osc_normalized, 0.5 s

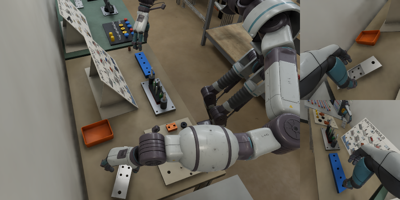R 612 -123 140, 1 -1 -100, 58 82 0, 71, tips 21 12 153, 34 103 155, 9 104 155. L 795 579 66, 0 1 -100, -95 32 0, 71, tips 21 -12 153, 34 -104 155, 9 -104 154. Base. Camera 756 941 885, -12 -64 -76, -98 18 0

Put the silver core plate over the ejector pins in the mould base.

[0.000, 0.000, 0.000, 0.000, 0.000, 0.000, -0.20, 0.000, 0.000, 0.000, 0.000, 0.000, 0.000, 0.000, 0.000, 0.000, -0.012, -0.037, -0.235, -0.007, 0.001, 0.000, -0.04, -0.001, -0.029, 0.000, 0.000, 0.028, 0.000, 0.000, 0.028, 0.000, 0.000, 0.000, 0.000]
